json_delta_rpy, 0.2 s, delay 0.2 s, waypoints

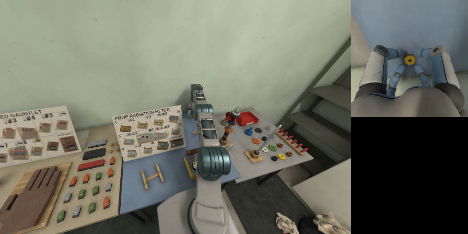R 744 -204 25, 0 0 -100, 80 60 0, 44, tips 0 -31 157, 32 0 158, 0 32 157, -31 0 157. Base. Camera 21 142 725, 71 -19 -68, -25 -97 0

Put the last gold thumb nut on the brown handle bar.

{"arm": {"position": {"x": 2.2, "y": -0.2, "z": 30.8}, "rotation": {"roll": -0.2, "pitch": -0.4, "yaw": 0.0}, "grip": 0.26, "thumb": {"thumb_x": 0.0, "thumb_y": -0.3, "thumb_z": 0.5}, "index": {"index_x": -0.6, "index_y": 0.0, "index_z": 0.0}, "middle": {"middle_x": 0.0, "middle_y": -2.9, "middle_z": -0.9}, "ring": {"ring_x": -0.7, "ring_y": 0.0, "ring_z": 0.4}}, "base": {"forward": 0.0, "left": 0.1, "turn_left": 0.0}}
